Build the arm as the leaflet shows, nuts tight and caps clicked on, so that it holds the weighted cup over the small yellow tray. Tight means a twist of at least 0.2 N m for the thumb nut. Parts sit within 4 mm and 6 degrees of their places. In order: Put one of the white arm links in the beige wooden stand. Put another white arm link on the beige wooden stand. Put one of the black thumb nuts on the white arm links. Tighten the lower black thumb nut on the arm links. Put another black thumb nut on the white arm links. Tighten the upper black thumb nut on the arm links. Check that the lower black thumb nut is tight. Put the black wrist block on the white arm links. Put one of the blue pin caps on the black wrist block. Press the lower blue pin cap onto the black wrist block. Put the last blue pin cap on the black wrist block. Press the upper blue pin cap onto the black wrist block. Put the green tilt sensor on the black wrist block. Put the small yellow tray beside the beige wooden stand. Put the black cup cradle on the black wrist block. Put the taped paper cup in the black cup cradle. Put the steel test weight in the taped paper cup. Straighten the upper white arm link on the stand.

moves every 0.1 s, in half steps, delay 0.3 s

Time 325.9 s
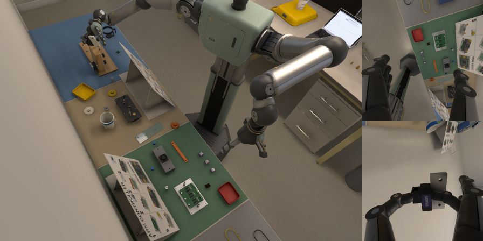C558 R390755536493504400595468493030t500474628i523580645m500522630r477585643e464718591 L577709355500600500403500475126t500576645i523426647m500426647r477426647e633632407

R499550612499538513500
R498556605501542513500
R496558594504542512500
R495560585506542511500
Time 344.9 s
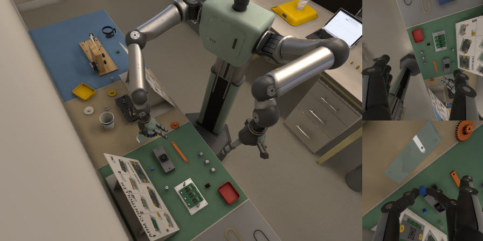C558 R486803416518598495598482505011t500485645i523585643m500513646r477585642e463704488 L578709354499600500403499475126t500576645i523426647m500426647r477426647e633632407

R395450560468526463500t500516493m500476488
R400458563467524469500r500497501
R398462568468524474500
R400464574468524478500r500497501
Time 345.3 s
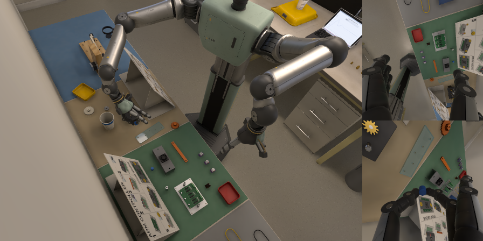C558 R461788427552578464582443493010t500486644i523584643m500513646r477582644e447704518 L577709355500600500403500475126t500576645i523426647m500426647r477426647e633632407

R403466577466524482500
R409468579467524486500
R412470583469524487500
R416470589470524490500
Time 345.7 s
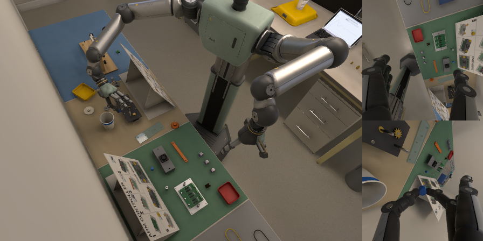C558 R442780439556559442570428495009t500486644i523584643m500513646r477579645e444707542 L578709355500600500403499475126t500576645i523426647m500426647r477426647e633632407

R421470593469524491500
R426472595470524494500
R432476597471524497500
R444478594474522500500
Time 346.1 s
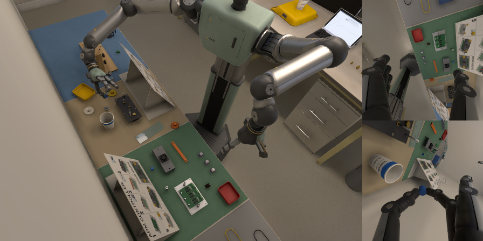C558 R422773456548537421562422501009t500486644i523584643m500513646r477578645e447710560 L577709355500600500403500475126t500576645i523426647m500426647r477426647e633632407

R454480591476520501500
R462482586478520500500
R469486585480520502500
R475486583481520503500
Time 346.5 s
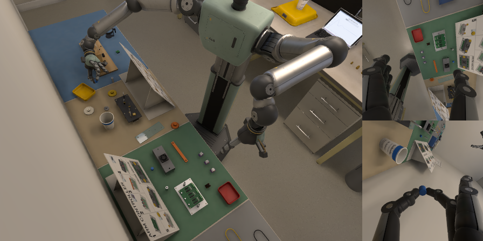C558 R405766479533517407561421507009t500486644i523584643m500513646r477578645e452713575 L577709355500600500403500475126t500576645i523426647m500426647r477426647e633632407

R480488585483520504500
R485490589482520506500
R488490597482522506500
R495494606484526508500
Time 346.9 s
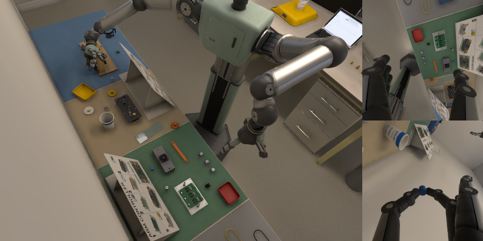C558 R398763495520505402563423509009t500486644i523584643m500513646r477578645e459717585 L577709355500600500403500475126t500576645i523426647m500426647r477426647e633632407

R500496615485530509500
R509502620487532510500
R514510623489536511500e574524550
R518520620492538510500e576524542
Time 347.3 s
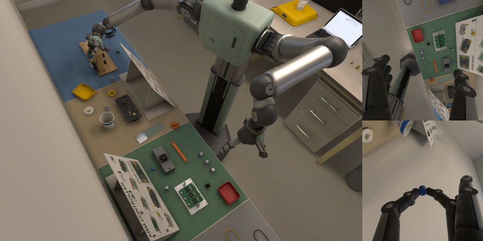C558 R394761519501493400569428505009t500486644i523584643m500513646r477578645e469722596 L577709355500600500403500475126t500576645i523426647m500426647r477426647e633632407

R520528614495538507500
R517538606497540503500
R514548603498542499500
R511560600500542496500
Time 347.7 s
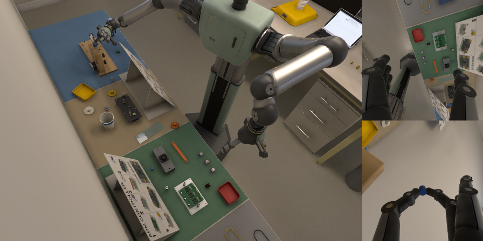C558 R395763542478488403574433492009t500486644i523584643m500513646r477578645e486727607 L577709355500600500403500475126t500576645i523426647m500426647r477426647e633632407

R503570597501544492500t500510496m500482492r500499501
R497578590501544487500t500506498m500489496
R491584585501544483500t500507497m500487495
R483586577499542480500t500509496m500485493
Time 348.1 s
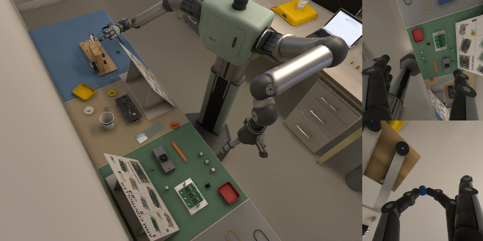C558 R397776568447488416566432468009t500486644i523584643m500513646r477578645e501733612 L577709355500600500403500475126t500576645i523426647m500426647r477426647e633632406

R477582566499538480500t500511496m500482492
R469556533501526487500t500513495m500480491r500500499
R466522499t500514494m500478489
R478504491501504498500t500516493m500475488
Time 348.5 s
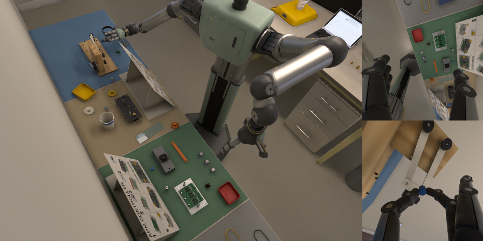C558 R394792584425495434547426452010t500485644i523584643m500513646r477577646e508741608 L577709355500600500403500475126t500576645i523426647m500426647r477426647e632632406

R494500498t500510496m500482492
R504498502t500506498m500489496
hold
R503496499
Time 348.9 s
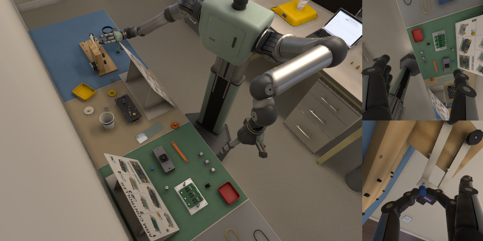C558 R387800587418500443537424447010t500486644i523584643m500513646r477577645e504745603 L577709355500600500403500475126t500576645i523426647m500426647r477426647e632632406

R496496494497500503500
R491496490495500507500
R489496489494500508500
R490494492495500507500
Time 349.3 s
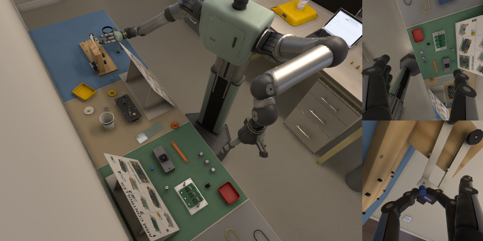C558 R388800588417500444536423447011t500485645i523584643m500513647r477577645e504745603 L578709355500600500403500475126t500576645i523426647m500426647r477426647e633632406

R493496495496500505500
hold
hold
R504496500
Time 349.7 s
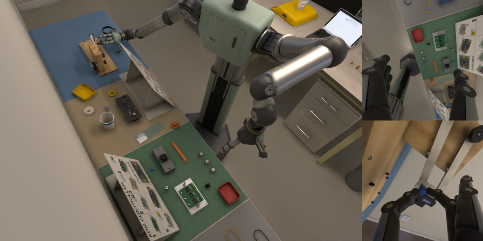C558 R385800585417493444540423450011t500485645i523584643m500513647r477577645e501748599 L577709355500600500403500475126t500576645i523426647m500426647r477426647e632632406

hold
hold
hold
hold
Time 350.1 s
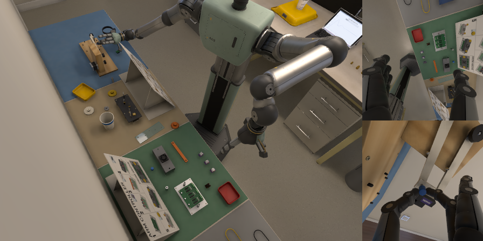C558 R385799585418493444541423450011t500485645i523584643m500513647r477577645e500749598 L577709355500600500403500475126t500576645i523426647m500426647r477426647e633632406

hold
R504498500
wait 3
R500498500
R497498501
R496498500
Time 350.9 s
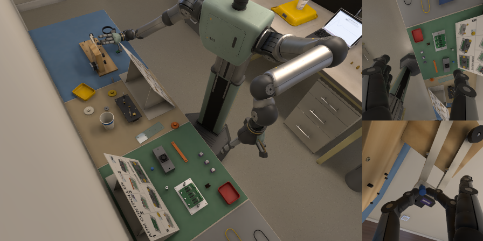C558 R385800585417493444541423450011t500485645i523584643m500513647r477577645e501749598 L577709355500600500403500475126t500576645i523426647m500426647r477426647e633632406

R496498498
R499496497
R499496497
R497496497
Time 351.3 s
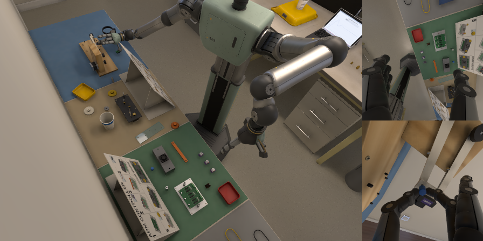C558 R384800585417493444541423450011t500485645i523584643m500513647r477577645e500749597 L577709355500600500403500475126t500576645i523426647m500426647r477426647e633632406

R497498497
R497498497
R495498496
hold
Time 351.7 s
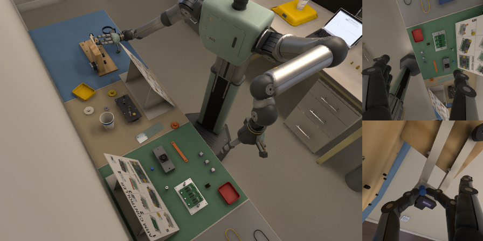C558 R383799584418493444541423450011t500485645i523584643m500513647r477577645e499749597 L577709355500600500403500475126t500576645i523426647m500426647r477426647e633632406

R500496500
hold
hold
Rt500505498i500504498m500491497
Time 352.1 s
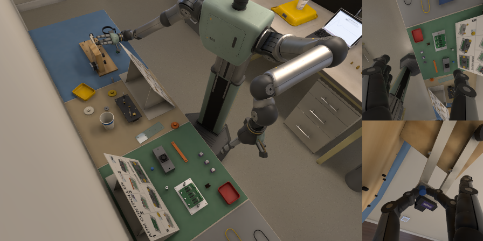C558 R382800584417493444541423450011t500485645i523584643m500513647r477577645e498749596 L577709355500600500403500475126t500576645i523426647m500426647r477426647e633632406

Rt500502499i500501499m500497499
Rt500499500i500499500m500501500
Ri500499501
Rt500499500i500497502m500501500
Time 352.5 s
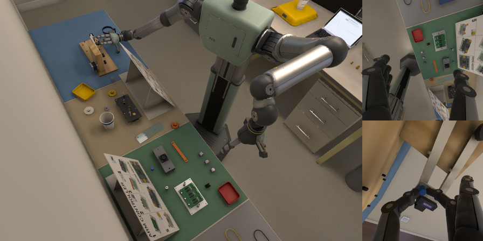C558 R382800584417493444541423450011t500485645i523586642m500513647r477577645e498749596 L577709355500600500403500475126t500576645i523426647m500426647r477426647e633632406

Rt500499500
Rt500497500i500503498m500503500r500505498
Rt500495500m500504500
Rt500497500i500507496r500506497
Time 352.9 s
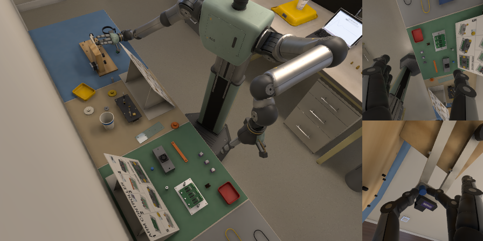C558 R382800584417493444541423450014t500483645i523584643m500515647r477577645e498749596 L577709355500600500403500475126t500576645i523426647m500426647r477426647e633632406

Ri500511493r500512493
Ri500510493r500513492
Ri500510492r500512492
Ri500508494r500509493
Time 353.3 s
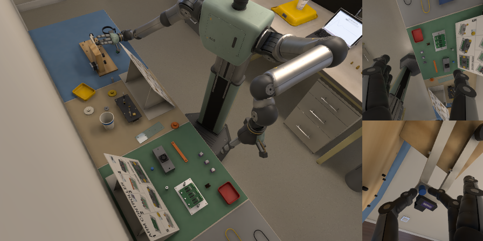C558 R382799584417493444541423450021t500480645i523588640m500519647r477583642e498749596 L577709355500600500403500475126t500576645i523426647m500426647r477426647e633632406

Ri500507494r500507495
Ri500504497
Ri500503497r500503498
R510498506r500503498
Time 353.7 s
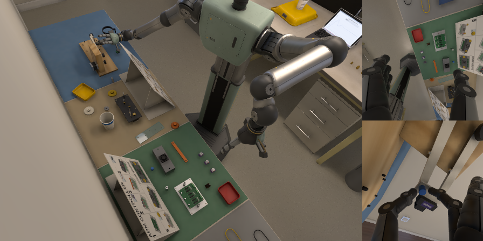C558 R382799584417493444541423450022t500480645i523598633m500519647r477597633e498749596 L577709355500600500403500475126t500576645i523426647m500426647r477426647e633632406

R520498510i500502498
R523496512i500504497
R521494511
R519490501i500502498
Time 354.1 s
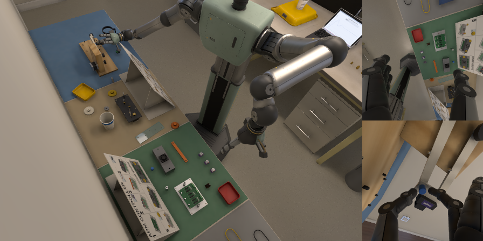C558 R383800584417493444541423450022t500480645i523600632m500519647r477602630e498749596 L577709355500600500403500475126t500576645i523426647m500426647r477426647e633632406

R514484493
R512480488
R510480487
R506486492
